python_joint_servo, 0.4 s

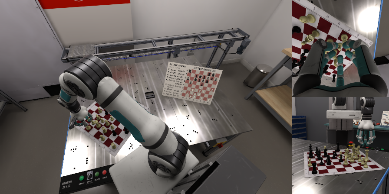R joints -25 44 96 0 40 28, 573 241 120, 0 0 -100, 100 -5 0, 30, tips 0 -23 146, 22 -7 146, 13 18 146, -14 19 146, -22 -7 146. Torso joints 762. Base. Camera 5 145 902, 50 -36 -78, -58 -81 0
arm.servo_j([-0.439, 0.766, 1.674, -0.005, 0.697, 0.497])
arm.gripper.move(0.030)
arm.move_thumb(0.000, -0.023, 0.146)
arm.move_index(0.022, -0.007, 0.146)
arm.move_middle(0.013, 0.018, 0.146)
arm.move_ring(-0.014, 0.019, 0.146)
arm.move_little(-0.022, -0.007, 0.146)
torso.move(0.762)
base.move(0.000, 0.000, 0.000)

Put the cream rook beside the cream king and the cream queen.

arm.servo_j([-0.383, 0.600, 1.982, -0.005, 0.552, 0.262])
arm.gripper.move(0.031)
arm.move_thumb(0.000, -0.023, 0.147)
arm.move_middle(0.013, 0.019, 0.147)
arm.move_ring(-0.014, 0.019, 0.147)
arm.move_little(-0.023, -0.007, 0.147)
